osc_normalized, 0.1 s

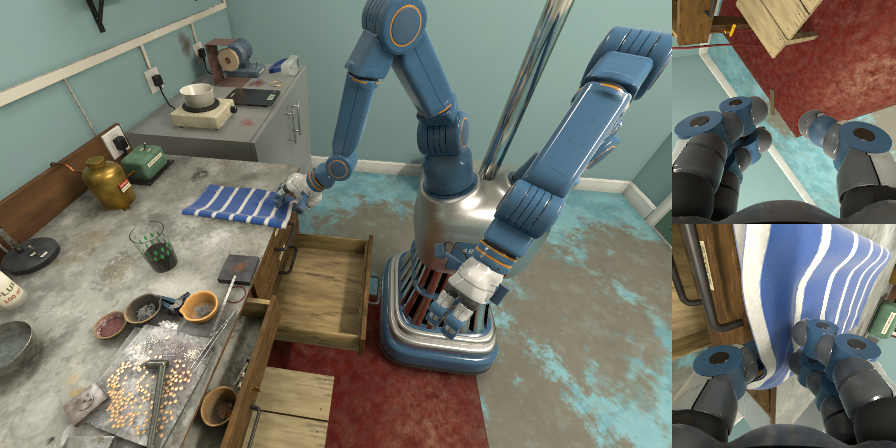R 174 -580 778, -1 -72 -69, 0 -69 72, 7, tips 0 -15 116, 15 15 118, -15 15 119. L 536 -190 863, 44 -38 -81, -62 53 -58, 22, tips 0 23 115, 15 -21 117, -15 -22 117. Camera 831 -347 1342, -72 -10 -69, -14 99 1

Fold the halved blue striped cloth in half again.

[-0.003, 0.009, -0.002, 0.000, 0.000, 0.000, 1.00, 0.000, 0.014, 0.000, 0.000, -0.007, -0.004, 0.000, -0.014, -0.003, 0.000, 0.000, 0.000, 0.000, 0.000, 0.000, 0.61, 0.000, 0.000, 0.000, 0.000, 0.000, 0.000, 0.000, 0.000, 0.000]
